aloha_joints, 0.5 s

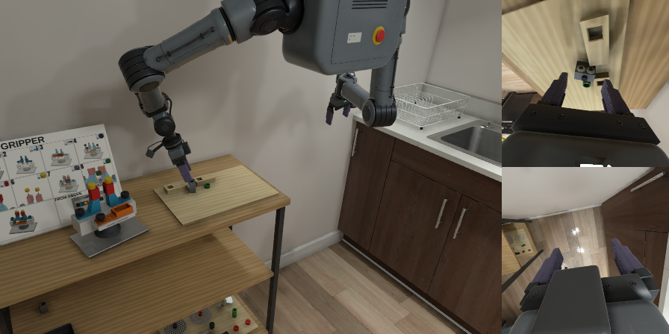R joints -14 -4 24 113 19 -80 -43, 350 -446 164, 24 -21 -95, -3 -98 21, 94. L joints 41 56 -80 84 -56 -2 -5, 349 317 83, -14 -31 -94, 92 -40 0, 64. Torso joints 775. Base. Camera -788 855 775, 72 -52 -47, -57 -82 4
[0.708, 0.984, -1.398, 1.473, -0.969, -0.032, -0.081, 0.68, -0.249, -0.071, 0.415, 1.968, 0.337, -1.398, -0.754, 1.00, 0.775, 0.000, 0.000, 0.000]

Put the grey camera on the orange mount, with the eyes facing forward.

[0.678, 0.931, -1.413, 1.404, -0.927, -0.037, -0.113, 0.68, -0.249, -0.071, 0.415, 1.968, 0.337, -1.398, -0.754, 1.00, 0.775, 0.000, 0.000, 0.000]
